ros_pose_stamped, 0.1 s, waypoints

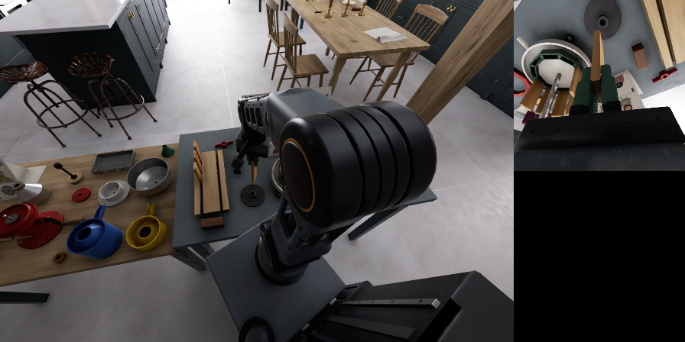R 330 -79 1032, 1 1 -100, 74 67 1, 9. Base. Camera 0 127 1522, 48 -31 -82, -55 -84 0
pose: {position: {x: 0.3301, y: -0.0786, z: 1.0320}, orientation: {x: 0.404, y: 0.915, z: 0.006, w: 0.000}}
gripper: {position: 0.0094}
base: {forward: 0.0000, left: 0.0000, turn_left: 0.000}

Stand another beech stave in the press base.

pose: {position: {x: 0.2803, y: -0.1867, z: 1.0700}, orientation: {x: 0.500, y: 0.866, z: 0.002, w: 0.001}}
gripper: {position: 0.0004}
